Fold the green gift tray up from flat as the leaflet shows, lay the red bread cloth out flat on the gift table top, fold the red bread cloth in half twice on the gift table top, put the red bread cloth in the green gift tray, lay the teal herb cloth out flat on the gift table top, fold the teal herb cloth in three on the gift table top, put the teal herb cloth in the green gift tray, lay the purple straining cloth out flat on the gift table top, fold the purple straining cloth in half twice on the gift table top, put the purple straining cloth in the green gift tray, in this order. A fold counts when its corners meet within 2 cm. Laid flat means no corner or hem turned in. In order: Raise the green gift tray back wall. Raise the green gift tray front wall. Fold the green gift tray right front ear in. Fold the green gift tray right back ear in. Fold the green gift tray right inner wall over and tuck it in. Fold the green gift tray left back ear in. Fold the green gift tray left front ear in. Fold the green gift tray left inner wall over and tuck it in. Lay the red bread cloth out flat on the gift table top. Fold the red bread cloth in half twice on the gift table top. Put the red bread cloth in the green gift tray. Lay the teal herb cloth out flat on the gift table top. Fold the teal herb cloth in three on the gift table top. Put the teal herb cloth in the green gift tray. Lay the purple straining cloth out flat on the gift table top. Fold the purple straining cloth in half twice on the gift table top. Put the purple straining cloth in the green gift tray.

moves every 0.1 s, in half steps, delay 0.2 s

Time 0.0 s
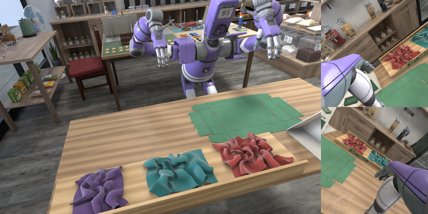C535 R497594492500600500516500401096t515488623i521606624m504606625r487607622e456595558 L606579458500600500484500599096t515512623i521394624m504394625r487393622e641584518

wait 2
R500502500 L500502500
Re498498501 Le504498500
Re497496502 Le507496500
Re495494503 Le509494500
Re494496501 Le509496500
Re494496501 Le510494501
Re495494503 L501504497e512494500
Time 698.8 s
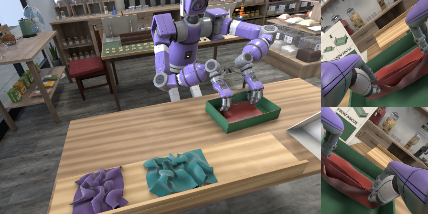C535 R574649456505599486531486406000t515536626i521550626m503551626r487547622e496631506 L610649468505599486469514594000t515462625i520447626m504447626r487453622e653589550

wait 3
Rt501522492i498488495m501494497
Rt501518494i499490496
Rt501516495i499491497m501495498
Rt501515496i500492498
R497500499t500514496
R495500499t500513496i499493497m501496498
R495500499
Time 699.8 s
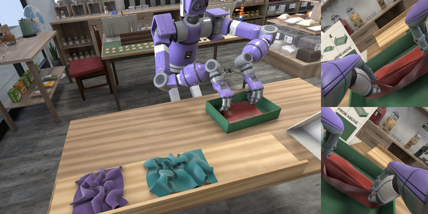C535 R574649456505599487532486406000t515536626i522551626m504551626r487547622e496631505 L611649468505599487469514594000t515462625i520447626m504447626r487453622e653589550

R494500497t500511497
R492500498i499492497m500496498
R492500498
R492502498
R491502496
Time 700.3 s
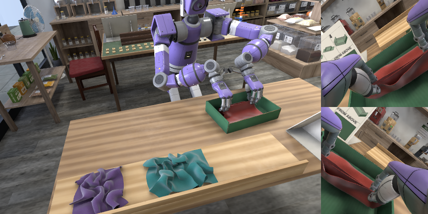C535 R573649456505599487532486406000t516536626i522552626m504551627r487547622e494631505 L610649468504599487469514594000t515462625i520447626m504447626r487453622e653589550

R490500494t499510497
R490500494
hold
hold
hold
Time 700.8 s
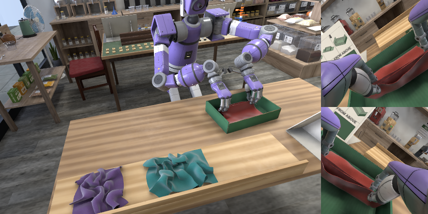C535 R572649455505599487532486406000t517536626i523552626m504551626r487547622e493631506 L610649468504599486469514594000t516462625i520447626m504448626r487453622e653589550

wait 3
Ri498493498
Rt498509498
hold
R494500497
R491500496
hold
R491502496
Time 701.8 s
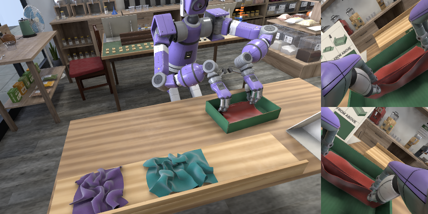C535 R571649455505599487532486406000t518536626i521552626m504550626r487547622e493631506 L610649468504599486469514594000t516462625i520447626m504448626r487453622e653589550

hold
R491502496
R491500496
hold
hold
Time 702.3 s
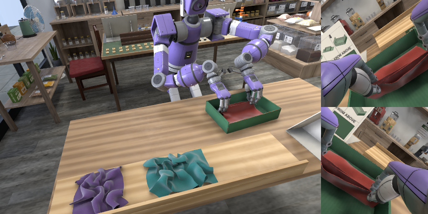C535 R571649455505599487532486406000t518536626i521552626m504550626r487547622e492631506 L610649468504599486469514594000t516462625i520447626m504448626r487453622e653589550

hold
hold
Rt498513496i499492497
R497500499t498517494i499489496m500495498
R500500500t498518494
R502500499
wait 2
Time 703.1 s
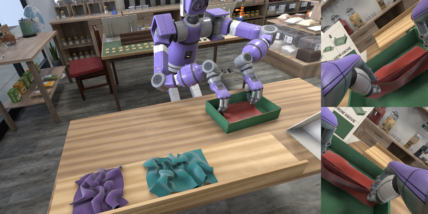C535 R570649455505599487532486406000t518536626i522551626m504549626r487547622e492631506 L610649468504599486469514594000t516462625i520447626m504448626r487453622e653589550

hold
R499510510503502501500 L505510509503500501500
R501518518504502502500 L505518518
R502522524504500502500 L505522525505500501500
R501520522505500501500 L504522523505500501500
R498518517 L501518518
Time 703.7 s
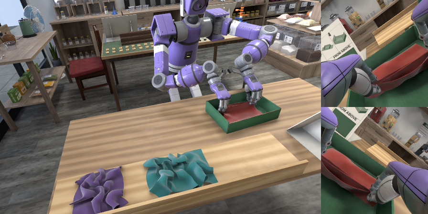C535 R571651457504599488531488406000t518536626i522551626m503549626r487547622e493632506 L611651470504599488469513594000t516462625i520447626m504448626r487453622e654589551

R497516511503500501500 L499514514503500501500
R496516509503500501500 L498514513505500501500
R494514510504500502500 L499514510
R494514510504500502500 L499514510503500501500
R496514509t498519494 L499514510503498501500
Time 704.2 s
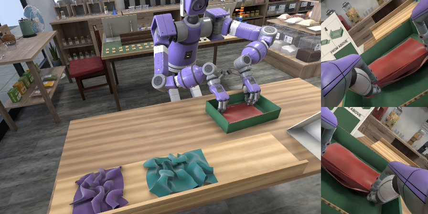C535 R571656461503600492531491406000t518535626i522551626m503549626r487547622e492634509 L610655475503600492469509595000t516462625i520447626m504448626r487453622e655591553

R497510506503500501500 L500510507
Rm501496498
hold
R499504498
hold
Rt498519494 Lt501479492i500513495m500506497r500499500
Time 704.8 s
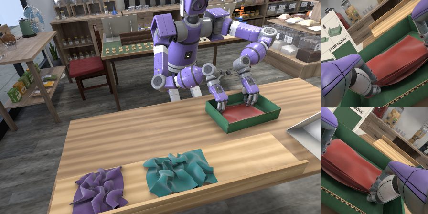C535 R570657463502600493532493405000t518535626i522550626m504549626r487547622e492635510 L610657476502600493468508595000t516463626i520447626m504448626r487453622e655592553

Rt498513496i499496498m500500499r500504500 Lt501486495i500508497m500502498r500496500
R498502501t497508497i499501499m500503499r500506500 L501500502t500495498i500501499m500499500r500492500
Rt497500498i499509500m500511500r500510500 Lt499503499i500493499m500493500r500489500
R498500501t497506498i500505500m500505500r500505500 L503498501t499499499i500497499m500497500r500493500
R500498500t497501498i500509498m500508500r500508500 L503498501t498505499i500492499m499492500r500491500
R500494500t499501499i500505499m500502500r500503500 L498494501t499502500i500497500m500497500r500497500
R501490502t500493499i500508499m500507500r500508500 L498490501t500507500i500493500m500493500r500493500
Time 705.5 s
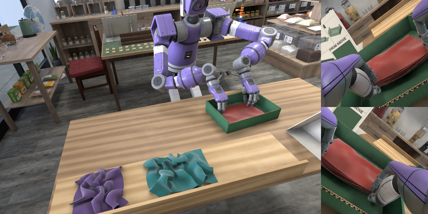C535 R570657463502600494531493405005t516536625i521555626m504557625r487556622e492635510 L610657476503600493468507595006t516464625i521443625m504443625r487443622e655592554

R499486503t500495500i500503500m500503500r500504500 L499486503t500503500i500497500m500498500r500497500
R500484504t500491500i500506500m500507500r500508500 L499484503t500506500i500494500m500494500r500494500
R498484504t500495501i500503501m500504500r500504500 L498484504t500503500i500498500m500498500r500497500
R499484503t500493501i500506501m500506501r500506500 L498484504t500506500i500495500m500494500r500494500
R499478503m500504500 L499480505t500503500i500497500m500497500r500497500e504482502
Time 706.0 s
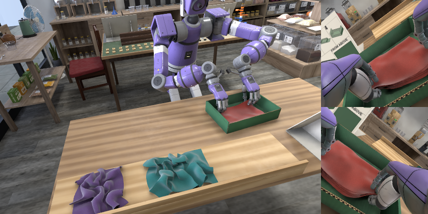C535 R569655464502600494532493405016t515532624i521563625m504562625r487563622e492635509 L610655477502600493468507594017t515469624i521437625m504437625r487436622e655591554

R499468505t501496500i500504500m500504500r500504500 L499470505t500504500i500496500m500496500r500496500
R499458505i500502500 L498460504t500503500i500497500
R499456505t500498500i500502500m500502500r500502500e507482480 L498456504t500503500m500498500r500497500
R498450504t500497500i500503500m500503500r500503500 L502450503t500504500i500497500m500497500r500497500
R489438504 L507440508
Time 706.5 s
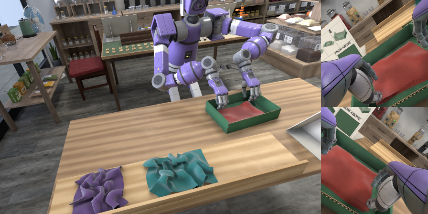C535 R569647465502600494532493405031t515524625i521570625m504570625r487571622e493632507 L609647478502600493468507595030t515476624i521430625m504430625r487430622e656587555

R483426503t500497500i500503500m500503500r500503500 L511428512t500503500i500497500m500497500r500497500e513460518
R480426502m500502500 L512424514m500498500e511456519
R483438503 L511436512
R492466502 L506464506
hold
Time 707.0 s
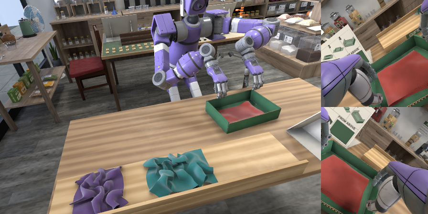C535 R566630466502600494532493405039t515520625i521574626m504574625r487574622e495626501 L611630480502600493468508594038t514480624i521426625m504426625r487425622e659578558

hold
R499500498
R502506496t500504500i500495500m500496500r500495500
R511522491t500505499i500497500m500499500
R518536487503500501500t500502500i500499500m500499500r500499500
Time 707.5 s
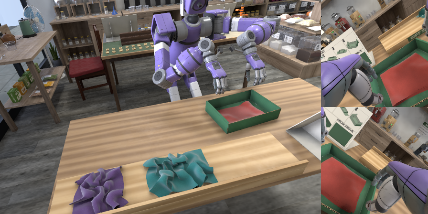C535 R565626466502600494532493405039t515520625i521574626m504574625r487575622e495624500 L612626481502600493468507595039t514480624i521426625m504426625r487425622e659576559

R522540485t500505500i500495500m500495500r500496500
R521540484t500508500i500490500m500490500r500491500
R522540485501500502500t500511500i500489500m500488500r500489500
R522540485503500501500t500504499i500497499m500499499r500494500
R521540484t500499500i500498500m500499500
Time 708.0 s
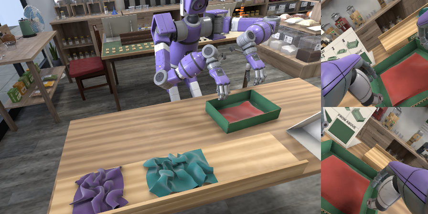C535 R569633463502600495532495405029t515525625i521569626m504570625r487570622e497626502 L612626481502600493468507595039t514480624i521426625m504426625r487425622e659576559

R519544485502500499500t500503500i500495500m500495500r500495500
R515550489503500501500t500502500i500496500m500496500r500494500
R509552492503500501500t500504500i500494500m500495500r500494500
R507550492503500501500t500504500i500494500m500495500r500494500
R508548493503500501500r500495500e500508504
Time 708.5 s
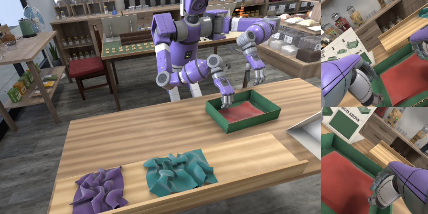C535 R574646459501600498532498405011t515533624i521558626m504559625r487558622e500629504 L612626481502600493468507595039t514480624i521426625m504426625r487425622e659576559

R505532497t500504500i500495500m500495500
R501520497t500504500m500495500 L501500502
R500518500500500500500t500504500
R498516501t500505500
R497508506t500504498i499496498m500498499
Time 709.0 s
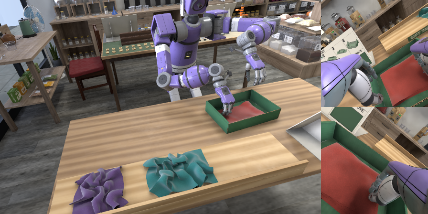C535 R576656458500600500532500405000t515538624i521552626m504553626r487551622e500631506 L612626481502600493468507595039t514480624i521426625m504426625r487425622e659577559

R493504511t501511496i499490496m500496498r500496500
R492502514t502516493i499486494m501495497
R493500511t502517494i499487495m501495498
R493498511
R493500508t502515494
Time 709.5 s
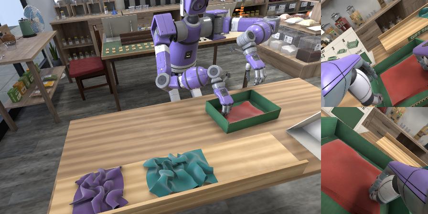C535 R575659459500600500532500405000t515542624i521550625m504549625r487549622e498633507 L612626481502600493468507595039t514480624i521426625m504426625r487425622e659577560

R496500505m500496498
hold
Rt502509497i498495498m500499499r500504500
hold
hold
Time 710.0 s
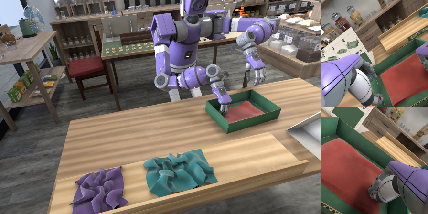C535 R573659461500600500532500405000t515543624i523549625m504549625r487547622e497633508 L612626481502600493468507595039t514480624i521426625m504426625r487425622e659577560

R501490502t502515494i498491496m500497498
R498476501m500496498
R498466501i498490496
R498464501
R493450504t502511495i498492496m500498498r500501500
